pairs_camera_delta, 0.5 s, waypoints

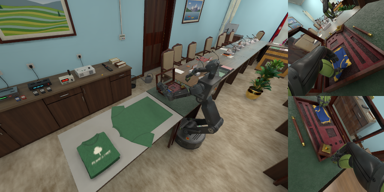R 716 -238 1970, 10 80 59, -97 -6 25, 0, tips 15 55 119, 24 46 124, 4 48 124, -13 51 121, -28 53 109. L 337 -82 1872, 13 68 72, -73 56 -40, 23, tips 14 -27 124, 21 -66 125, 4 -66 125, -13 -66 122, -28 -68 109. Base. Camera 1147, 4 -78 -62

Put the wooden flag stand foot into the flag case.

R: position x=+0 y=+0 z=+0 thumb thumb_x=+3 thumb_y=+12 thumb_z=-7 index index_x=-4 index_y=-9 index_z=-4 middle middle_x=+0 middle_y=-5 middle_z=-3 ring ring_x=+0 ring_y=+0 ring_z=+0 little little_x=+0 little_y=+1 little_z=+0 | L: position x=+10 y=-51 z=-27 rotation rx=-9.0 ry=-13.0 rz=+1.0 grip=+1 thumb thumb_x=+0 thumb_y=+0 thumb_z=+0 index index_x=+0 index_y=-1 index_z=+0 middle middle_x=+0 middle_y=+1 middle_z=+0 ring ring_x=+0 ring_y=+0 ring_z=+0 little little_x=+0 little_y=+0 little_z=+0
